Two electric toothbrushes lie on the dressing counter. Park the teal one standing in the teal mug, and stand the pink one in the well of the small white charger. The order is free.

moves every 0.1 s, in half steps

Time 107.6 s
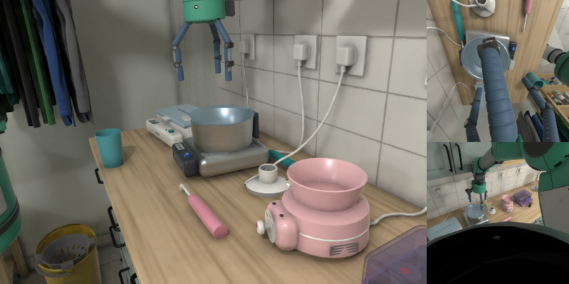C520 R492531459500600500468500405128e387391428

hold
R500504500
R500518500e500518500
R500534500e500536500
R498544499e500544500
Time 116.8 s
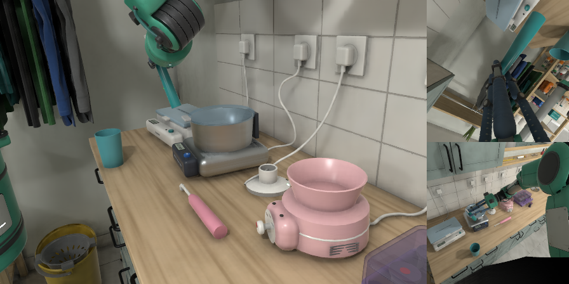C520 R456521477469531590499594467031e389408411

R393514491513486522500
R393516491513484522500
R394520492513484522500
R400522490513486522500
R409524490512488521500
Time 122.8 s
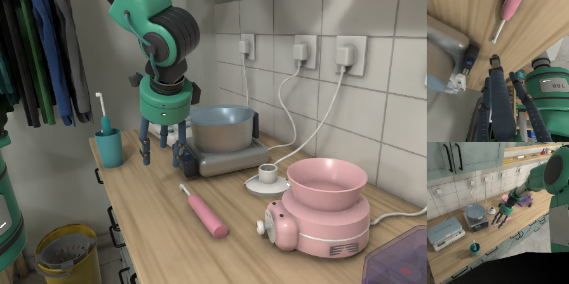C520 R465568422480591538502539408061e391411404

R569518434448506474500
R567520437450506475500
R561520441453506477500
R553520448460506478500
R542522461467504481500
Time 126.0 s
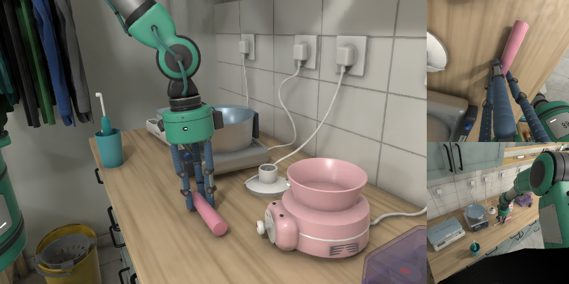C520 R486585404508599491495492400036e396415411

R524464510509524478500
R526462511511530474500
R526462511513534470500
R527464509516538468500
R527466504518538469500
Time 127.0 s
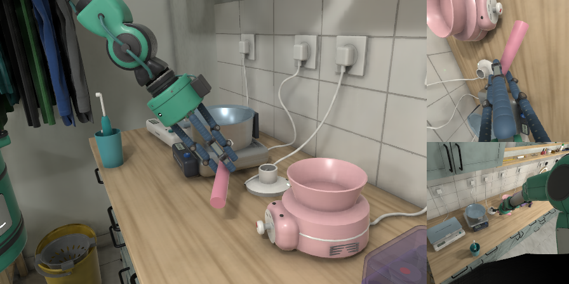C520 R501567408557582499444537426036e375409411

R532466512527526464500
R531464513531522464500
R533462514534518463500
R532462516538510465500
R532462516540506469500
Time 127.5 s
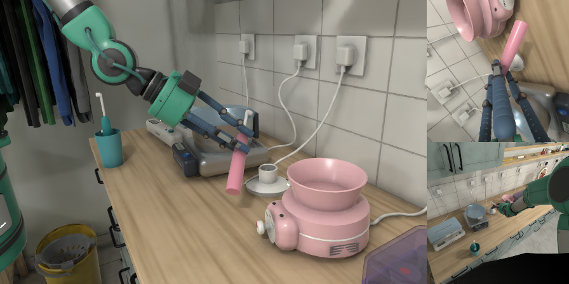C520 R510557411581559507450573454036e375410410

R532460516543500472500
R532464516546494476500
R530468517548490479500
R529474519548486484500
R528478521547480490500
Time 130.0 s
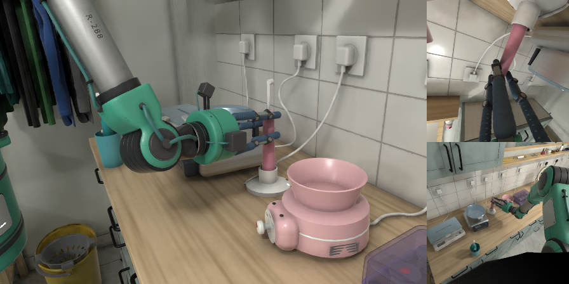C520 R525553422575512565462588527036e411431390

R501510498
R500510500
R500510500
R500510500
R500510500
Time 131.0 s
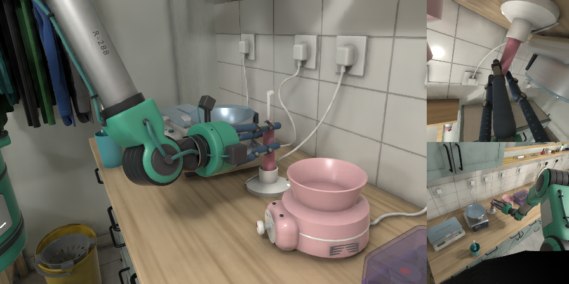C520 R525559422575512565462589527036e415436389

R500506500
hold
R500500500
hold
hold
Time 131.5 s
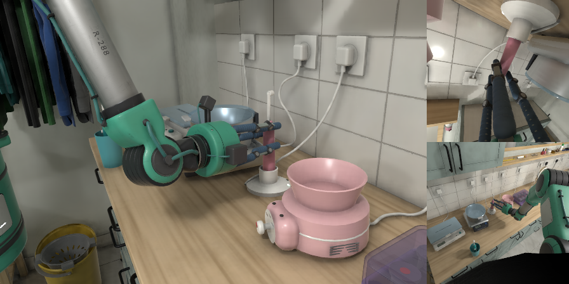C520 R525559422575512565462589527036e415436389

hold
hold
hold
R500500500500500500522
hold
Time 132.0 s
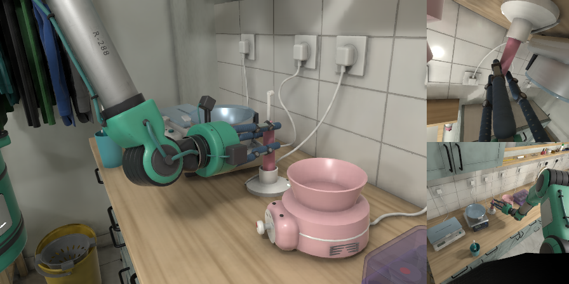C520 R525559422575512565462589527036e415436389

hold
hold
hold
hold
R498498499
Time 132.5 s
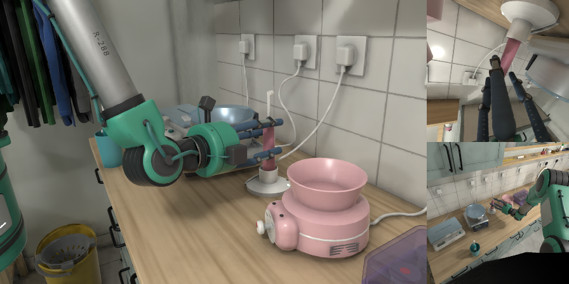C520 R525559422575512565462588527058e415436389

R494496495
R486492488
R471490477
R461486467
R453480459
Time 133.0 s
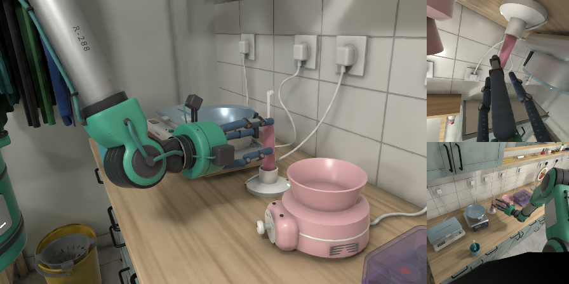C520 R518556416575512565462589527058e411433386

R450472457
R453470459
R462472468
R477480479
R487484489
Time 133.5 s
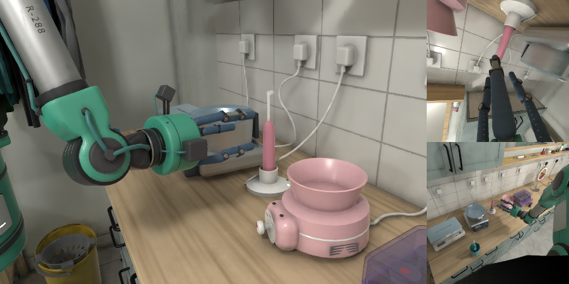C520 R508550407575512565462589527058e402426381

R496492496
hold
hold
hold
hold
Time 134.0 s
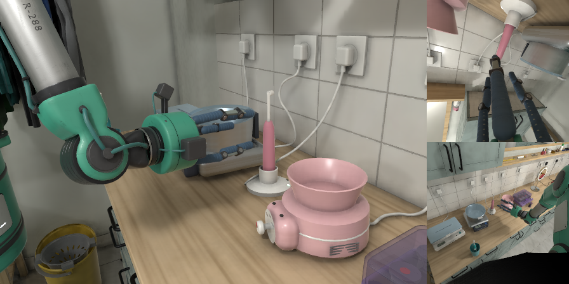C520 R508549407575512565462588527058e401425381

hold
hold
hold
hold
hold
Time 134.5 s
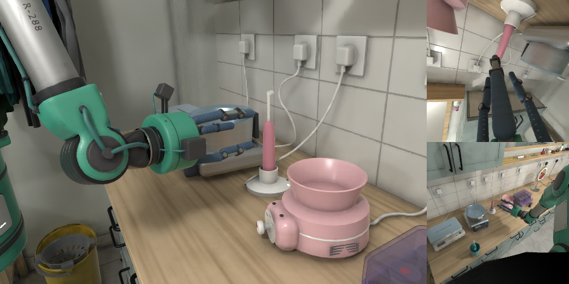C520 R508549407575512565462589527058e401425381

hold
hold
hold
hold
hold
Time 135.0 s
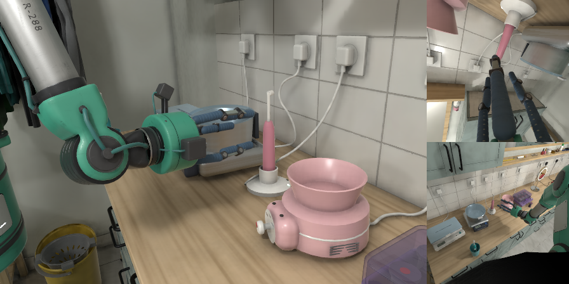C520 R508549407575512565462589527058e401425381

done
